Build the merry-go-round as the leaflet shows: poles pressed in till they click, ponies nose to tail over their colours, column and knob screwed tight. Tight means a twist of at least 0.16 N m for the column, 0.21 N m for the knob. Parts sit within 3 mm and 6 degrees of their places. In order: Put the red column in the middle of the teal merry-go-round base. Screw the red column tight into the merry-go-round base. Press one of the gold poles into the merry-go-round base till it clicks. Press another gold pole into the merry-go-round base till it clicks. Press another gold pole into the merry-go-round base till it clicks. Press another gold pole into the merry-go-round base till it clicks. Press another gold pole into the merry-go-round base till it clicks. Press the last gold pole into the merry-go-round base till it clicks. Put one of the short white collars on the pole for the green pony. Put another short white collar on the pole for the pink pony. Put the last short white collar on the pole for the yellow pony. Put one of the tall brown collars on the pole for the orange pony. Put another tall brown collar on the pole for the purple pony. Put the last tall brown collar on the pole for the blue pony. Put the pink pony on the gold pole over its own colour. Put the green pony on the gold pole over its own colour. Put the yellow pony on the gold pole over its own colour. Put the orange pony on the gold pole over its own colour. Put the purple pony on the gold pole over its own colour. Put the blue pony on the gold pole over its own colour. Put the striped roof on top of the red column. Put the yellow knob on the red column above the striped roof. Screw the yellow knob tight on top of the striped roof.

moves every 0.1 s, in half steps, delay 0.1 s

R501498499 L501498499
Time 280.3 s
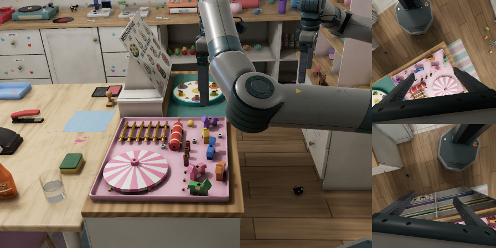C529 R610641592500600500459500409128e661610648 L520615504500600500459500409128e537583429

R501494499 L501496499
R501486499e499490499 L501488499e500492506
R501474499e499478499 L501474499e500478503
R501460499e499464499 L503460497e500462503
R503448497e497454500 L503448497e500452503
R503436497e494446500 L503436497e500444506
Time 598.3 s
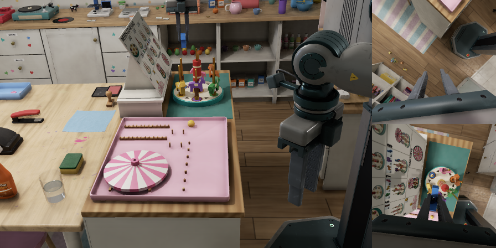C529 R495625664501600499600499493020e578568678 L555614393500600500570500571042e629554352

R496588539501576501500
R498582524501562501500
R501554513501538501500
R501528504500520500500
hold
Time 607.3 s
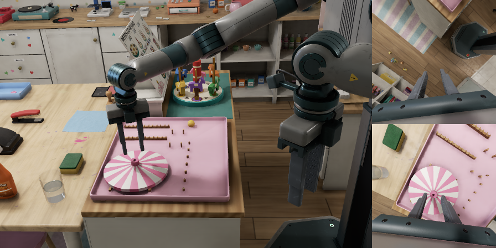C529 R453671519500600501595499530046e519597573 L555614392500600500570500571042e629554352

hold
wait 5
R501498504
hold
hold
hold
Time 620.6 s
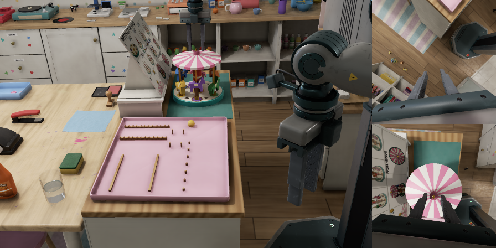C529 R509637665500600500599500485044e591555683 L554614393500600500570500571042e629555352

R497456450500456500500
R494476429500442500500
R489490403500424500500
R485496385500408500500
R484498369500400500500
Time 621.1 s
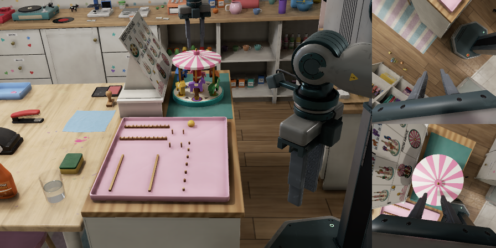C529 R508630652500600500597500522044e588556682 L555614393500600500570500571042e629555352

R482504364500396500500
R484512367500394500500
R486526374500394500500
R488548382500394500500e430552461
R489570392499394501500e432550457
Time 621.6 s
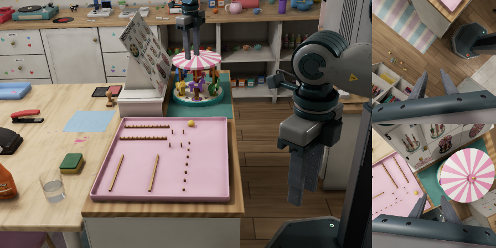C529 R504633626500600501557499582044e574566677 L554614392500600500570500571042e629555352

R492588401497392500500
R493598405497392500500
R493604405499392501500
R494608406499396501500
R494610412499404501500
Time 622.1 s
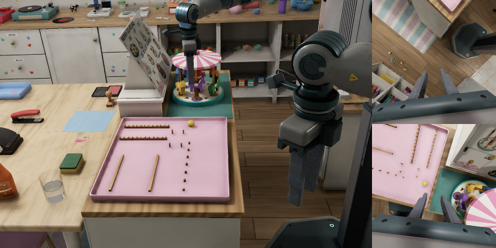C529 R502651606500600500485500599044e562577668 L555614392500600500570500571042e629555352

R497608426500418500500
R499598449499444501500
R500580470500468503500
R502550487
R502524496499494501500
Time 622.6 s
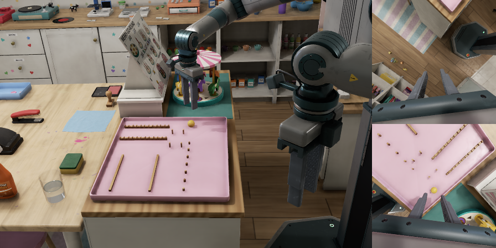C529 R501670594501600500444500583044e555589658 L554614392500600500570500571042e629554352

hold
hold
hold
hold
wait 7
R499518501
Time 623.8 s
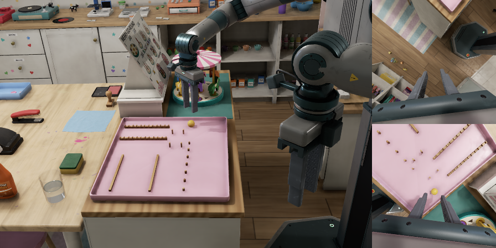C529 R501673593500600500442500581044e555591658 L555614392500600500570500571042e629554352

R497538503
R498558504
R497566506501500501500
R497566506
R498560504
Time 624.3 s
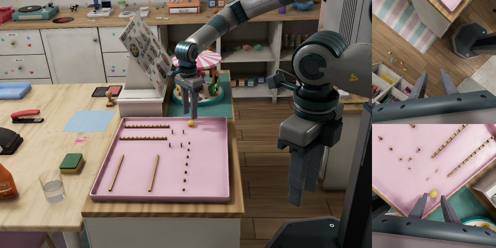C529 R500683594500600500442500581044e555594656 L554614392500600500570500571042e629554352

R500552503
R501544501
R501530499
R501514499
hold
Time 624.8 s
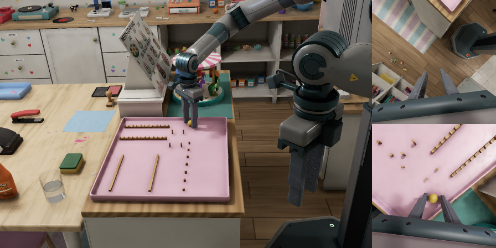C529 R500692594500600500442500581044e555599653 L555614392500600500570500571042e629554352

hold
hold
R501498501500500500460
R501498501500500500460
R501498501500500500463
hold
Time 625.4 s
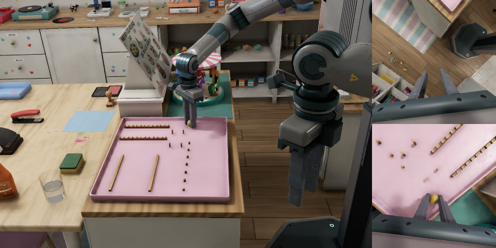C529 R500692594500600500442500581028e555599653 L555614392500600500570500571042e629554352

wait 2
R501474501
R501446501
R500410503500498500500
R500384506500494500500
R504370519499480499500e496432534
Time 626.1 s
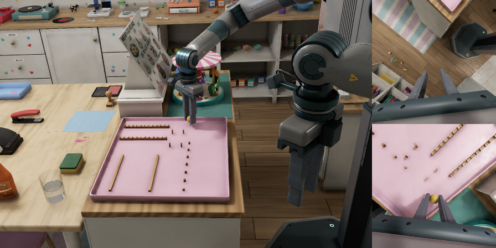C529 R500688594499600500442499581028e555596655 L554614392500600500570500571042e629554352

R506366536499462499500
R507374557500438497500
R505382572501420499500
R507392587501408499500
R510396595500402500500
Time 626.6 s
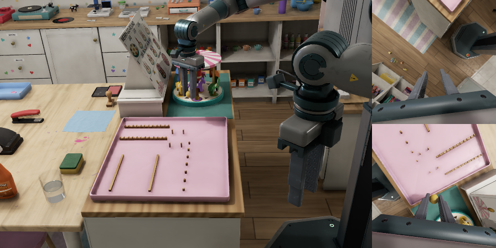C529 R500662600499600500424500565028e558581664 L555614392500600500570500571042e629555352

R511400597499400499500
R513404595499398499500
R513406595501398499500
R511410599501398499500
R509428609500398500500
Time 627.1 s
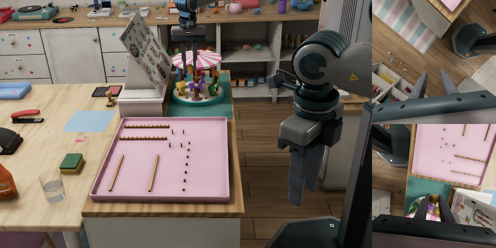C529 R502640621500600500400500495028e568567674 L555614392500600500570500571042e629555352

R508450619500398500500
R507474628500398500500
R509492632501398501500
R510502633501398501500
R512506629501400501500
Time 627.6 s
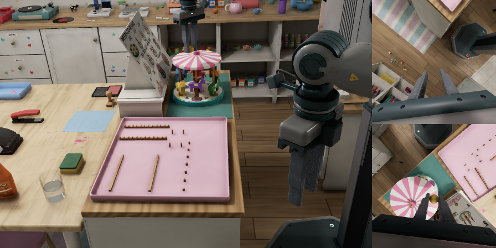C529 R503631644500600499428499431028e580559680 L555614392500600500570500571042e629555352

R509504612503412500500
R509502588503430500500
R505500555503456500500
R505498528
hold
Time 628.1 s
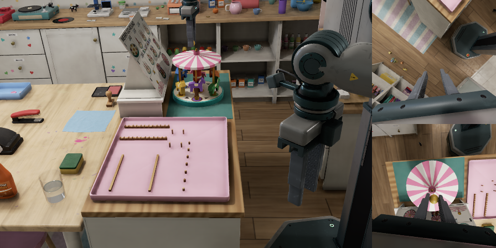C529 R504632666500600499476499403028e587556682 L555614393500600500570500571042e629555352

hold
hold
hold
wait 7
R517502495
R530508491
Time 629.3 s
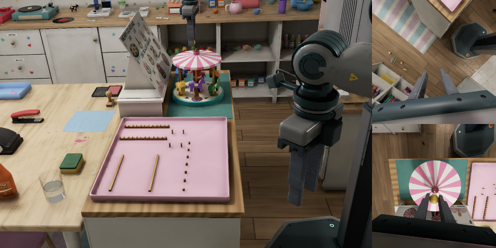C529 R505632667500600500480500402028e588555682 L555614393500600500570500571042e629555352

R534512493
R528514495
R519518496
R510520499
R504516499
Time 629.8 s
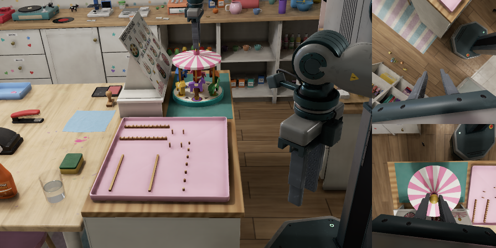C529 R509634666500600500480500402028e592554683 L555614393500600500570500571042e629555352

hold
hold
R500508500
R500508500
hold
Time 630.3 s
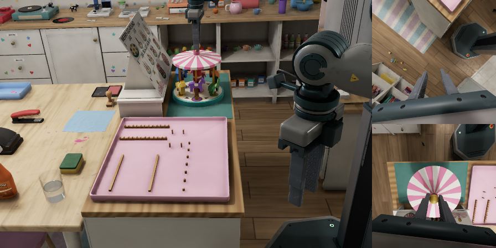C529 R510635666500600500479500402028e592554683 L555614392500600500570500571042e629555352

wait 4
R500498500
R499492499
R499490499
R499490499
hold
hold
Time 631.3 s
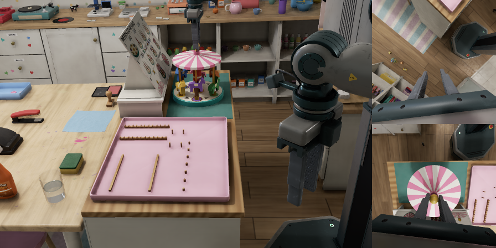C529 R509635666500600500480500402028e591554683 L554614393500600500570500571042e629555352

R503502500
R503508500
R501512501
R501512501
hold
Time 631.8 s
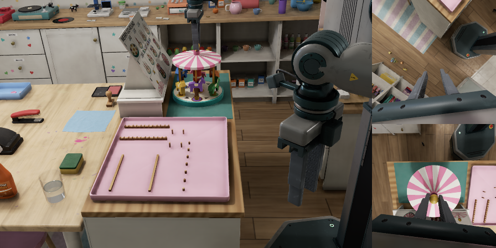C529 R509635666500600500480500402028e591554683 L555614393500600500570500571042e629555352

hold
hold
hold
R501502499
R501504499500506500500
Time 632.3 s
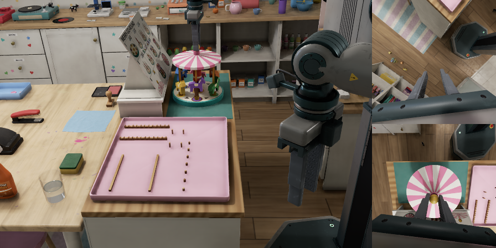C529 R509636666500600500480500402028e591554683 L555614393500600500570500571042e629555352

R500504497500544500500
R502502496499590501500
R502502496499624501500
R502502496499640501500
R502502496499646501500
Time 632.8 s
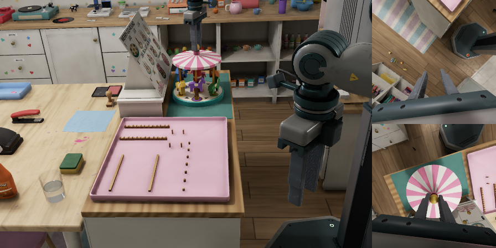C529 R509637665500600500445500417028e591554683 L555614392500600500570500571042e629555352

R499502496499648501500
R499502496499648501500
R499502496499648501500
R497502497499648501500
R497502497499648501500
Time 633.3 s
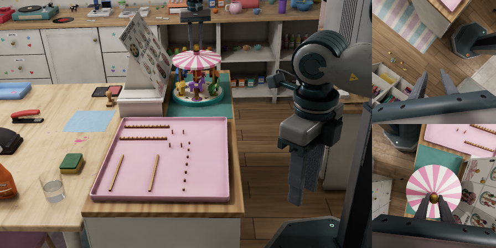C529 R509637665500600500400500493028e591555683 L555614393500600500570500571042e629555352

R499502499499648501500
R500502500499650501500
R500502500499650501500
R500500500500648500500
R501500501500648500500e497498500
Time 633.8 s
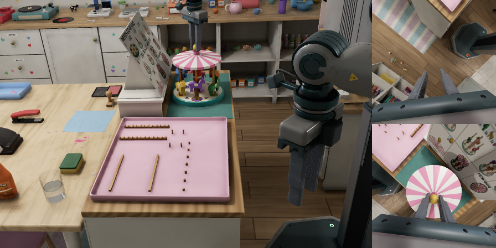C529 R508637666500600500452500588028e590555683 L555614393500600500570500571042e629555352

R501500501500648500500
R501500501500650500500
R501500501500648500500
R501500501500648500500
R501500501500648500500
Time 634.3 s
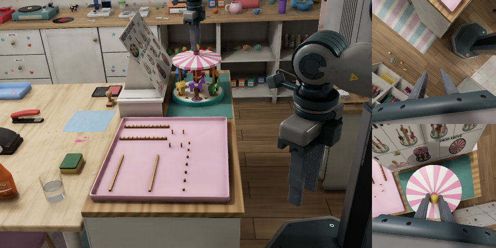C529 R508637666500600500551500586028e590555683 L555614392500600500570500571042e629554352

R503500500500648500500
R503502500500646500500
R503502500500646500500
R504502499500648500500
R504502499500648500500
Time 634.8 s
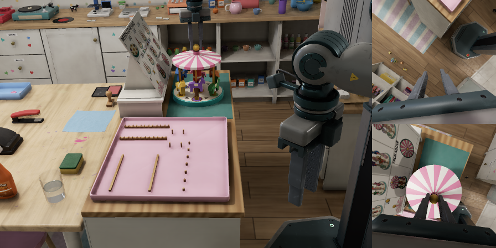C529 R509637666500600500600500500028e591555683 L555614392500600500570500571042e629554352

R504502499500640500500
R503502500500602500500
R503502500
R503502500500524500500
hold
